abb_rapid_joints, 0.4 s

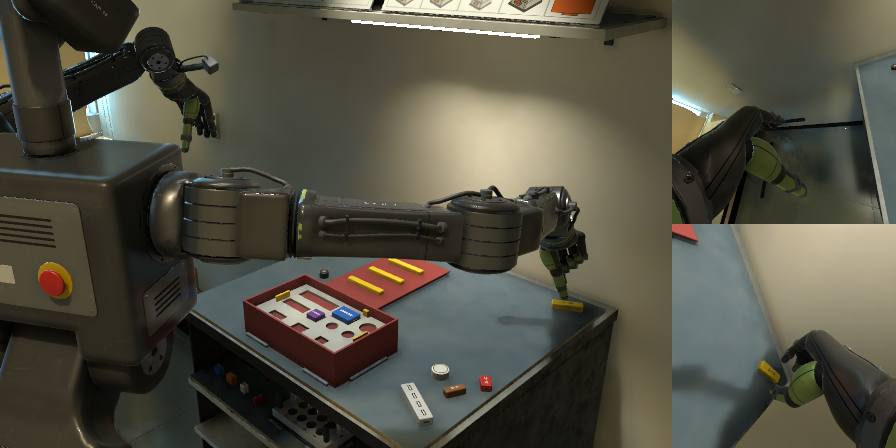R joints 73 76 -84 63 81 -38 -13, 514 -657 62, 0 -32 -95, 100 0 0, 24, tips 15 20 124, 15 74 126, 6 44 74, -9 41 66, -22 39 59. L joints 93 26 -69 91 60 -94 58, 567 87 280, 0 0 -100, -100 0 0, 96, tips 15 12 123, 21 -106 124, 4 -106 125, -13 -107 122, -28 -104 102. Torso joints 381. Base. Camera -637 -565 640, 89 26 -38, 28 -96 -2
T_ROB_R: MoveAbsJ [72.8,76.1,-84.3,63.2,80.9,-38.1,-13.4], vmax, fine, tool0;
T_ROB_R: g_MoveTo 23.8;
T_ROB_R: Set_thumb [15.2,19.9,124.4];
T_ROB_R: Set_index [15.1,73.7,125.7];
T_ROB_R: Set_middle [6.5,43.6,74.1];
T_ROB_R: Set_ring [-9.5,40.6,65.7];
T_ROB_R: Set_little [-21.6,39.1,59.0];
T_ROB_L: MoveAbsJ [93.5,26.3,-69.0,90.9,60.3,-94.5,57.9], vmax, fine, tool0;
T_ROB_L: g_MoveTo 96.0;
T_ROB_L: Set_thumb [15.0,12.0,123.1];
T_ROB_L: Set_index [21.1,-105.6,124.2];
T_ROB_L: Set_middle [4.0,-106.2,125.3];
T_ROB_L: Set_ring [-12.6,-106.9,121.5];
T_ROB_L: Set_little [-28.2,-104.4,102.2];
Set_torso [381.1];
Set_base [0.0,0.0,0.0];

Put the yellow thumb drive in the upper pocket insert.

T_ROB_R: MoveAbsJ [71.1,73.3,-84.9,58.7,79.2,-35.4,-11.7], vmax, fine, tool0;
T_ROB_R: Set_thumb [14.9,19.3,124.4];
T_ROB_R: Set_index [15.0,73.4,125.7];
T_ROB_R: Set_middle [5.7,43.2,73.9];
T_ROB_R: Set_ring [-9.5,40.4,65.4];
T_ROB_R: Set_little [-21.4,39.1,58.7];
T_ROB_L: MoveAbsJ [93.5,26.3,-69.0,91.0,60.3,-94.5,57.9], vmax, fine, tool0;
Set_base [0.1,-0.1,0.0];
